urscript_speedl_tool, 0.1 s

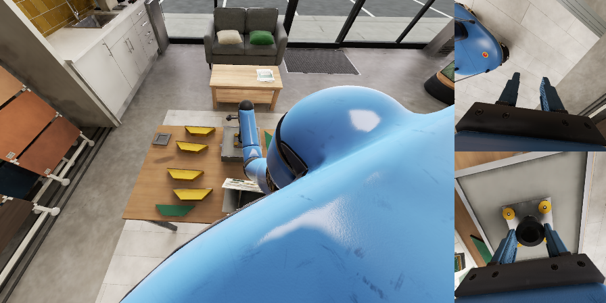R 93 738 597, 0 100 0, 5 0 100, 52. L -440 821 -375, 0 100 0, -95 0 -33, 40. Base. Camera 854, 0 84 54, 100 0 0

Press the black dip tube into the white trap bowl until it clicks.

speedl(in_tool([0.000, -0.002, 0.025, 0.00, 0.00, 0.00]), a=5) # right
rq_move(141) # right
speedl(in_tool([0.000, 0.000, 0.000, 0.00, 0.00, 0.00]), a=5) # left
rq_move(146) # left
set_base([0.000, 0.000, 0.00])
